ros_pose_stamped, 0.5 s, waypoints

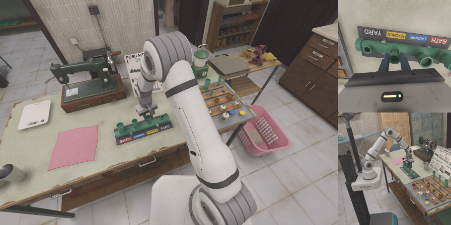R 517 280 99, -1 0 -100, -55 83 0, 28. Camera -1 151 805, 62 1 -78, 1 -100 0
pose: {position: {x: 0.5175, y: 0.2802, z: 0.0987}, orientation: {x: 0.288, y: -0.958, z: 0.000, w: 0.003}}
gripper: {position: 0.0281}

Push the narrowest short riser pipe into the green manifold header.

pose: {position: {x: 0.5179, y: 0.2794, z: 0.1173}, orientation: {x: 0.287, y: -0.958, z: 0.000, w: 0.003}}
gripper: {position: 0.0490}
